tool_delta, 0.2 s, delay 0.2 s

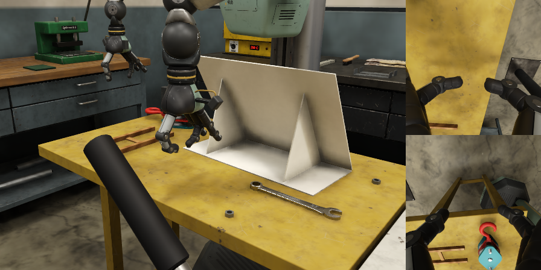R -309 260 1459, 0 100 0, 68 0 73, 72, tips 0 -46 145, 23 103 129, 0 44 147, -23 102 129. L -43 303 799, 0 100 0, -63 -1 -78, 28, tips 0 24 129, 23 -99 133, 0 -22 131, -23 -101 131. Base. Camera 1263, 0 32 95, 100 0 0

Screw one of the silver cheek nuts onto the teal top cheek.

R500500500500500500500t500500500i500500500r500500500 L588513517500500499501t500500500i500496496m500499500r500498498 B500500500
